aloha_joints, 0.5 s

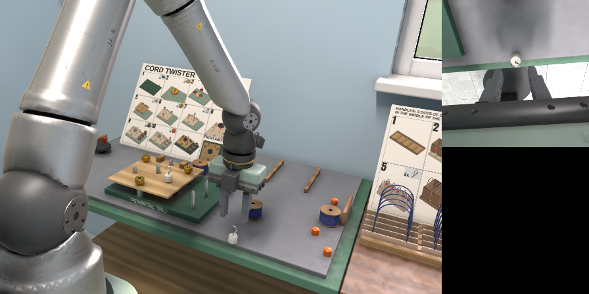R joints -10 27 -29 125 24 33 -37, 431 -105 86, 0 0 -100, 0 -100 0, 38. Torso joints 480. Base. Camera -250 -387 539, 84 40 -38, 44 -89 5
[-0.169, 0.475, -0.503, 2.187, 0.423, 0.573, -0.644, 0.34, 0.480, 0.000, 0.000, 0.000]

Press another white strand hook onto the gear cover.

[-0.074, 0.591, -0.391, 2.191, 0.519, 0.448, -0.729, 0.34, 0.480, 0.000, 0.000, 0.000]
